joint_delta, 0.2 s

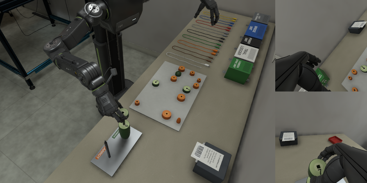R joints 59 73 -46 80 76 -57 44, 599 -482 207, 25 40 -88, 85 -52 0, 41, tips 13 11 104, 20 65 105, 5 65 105, -9 36 47, -18 35 42. L joints 133 31 -112 93 95 -71 60, 565 107 371, 0 0 -100, -100 0 0, 81, tips 13 10 103, 18 -89 104, 3 -90 105, -11 -90 102, -24 -88 86. Torso joints 732. Base. Camera 951 -752 828, -47 47 -75, 71 70 0

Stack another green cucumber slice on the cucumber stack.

R503494501488509495475486t501514498i499493499m500492498r500500500l500500500 B500500500
